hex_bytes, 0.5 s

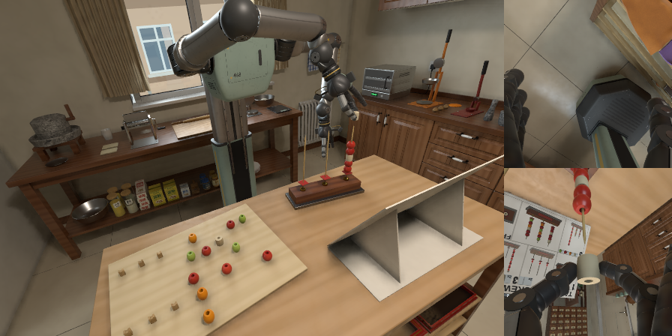R 333 274 794, 47 84 -28, 51 0 86, 20, tips 0 -19 145, 23 90 140, 0 18 146, -23 87 140. L 378 621 1216, 11 99 -13, -45 -7 -89, 126, tips 0 76 145, 23 -74 147, 0 -74 147, -23 -74 147. Base. Camera 1431, -5 50 87, 100 9 0

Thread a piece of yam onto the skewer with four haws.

8587F7891800800800F5C800800800800800800800800800800800800800800800800800800000800800800800800800800800800800800800800800800
